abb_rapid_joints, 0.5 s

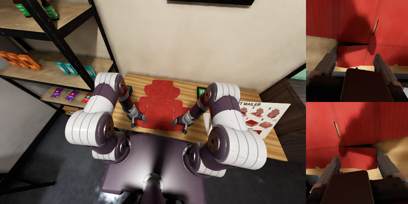R joints 3 7 74 94 65 13 -67, 302 -157 25, 0 20 -98, 0 -98 -20, 85. L joints 2 7 73 95 67 13 -69, 302 152 28, 0 -20 -98, 0 -98 20, 85. Torso joints 739. Base. Camera 11 8 801, 53 7 -85, 12 -99 0
T_ROB_R: MoveAbsJ [3.2,7.1,73.7,94.0,64.8,12.9,-67.2], vmax, fine, tool0;
T_ROB_R: g_MoveTo 84.8;
T_ROB_L: MoveAbsJ [2.0,7.2,72.6,95.2,66.9,12.8,-68.5], vmax, fine, tool0;
T_ROB_L: g_MoveTo 85.4;
Set_torso [739.1];
Set_base [0.0,0.0,0.0];

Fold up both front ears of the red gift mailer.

T_ROB_R: MoveAbsJ [-1.5,5.1,64.7,103.5,62.8,13.4,-60.2], vmax, fine, tool0;
T_ROB_R: g_MoveTo 83.7;
T_ROB_L: MoveAbsJ [-2.1,6.0,63.3,104.4,64.4,13.4,-62.0], vmax, fine, tool0;
T_ROB_L: g_MoveTo 84.4;
Set_base [0.2,0.0,0.0];
